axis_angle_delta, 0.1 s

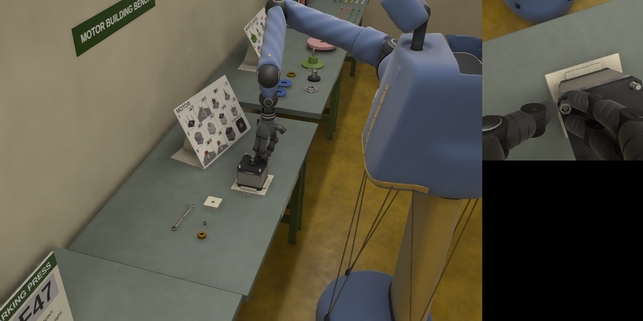R 558 -114 131, 1 0 -100, 51 86 1, 8, tips 0 -16 177, 15 15 178, -15 14 178. Base. Camera 417 1676 1319, 11 -82 -56, -99 -14 0

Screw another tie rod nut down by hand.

position: 0.1 -0.1 0.0; rotation: -0.02 0.00 1.00 24.0; gripper: 0.9; thumb: 0.0 0.0 0.0; index: 0.0 0.1 0.0; middle: 0.0 0.1 0.0
base: 0.0 0.0 0.0
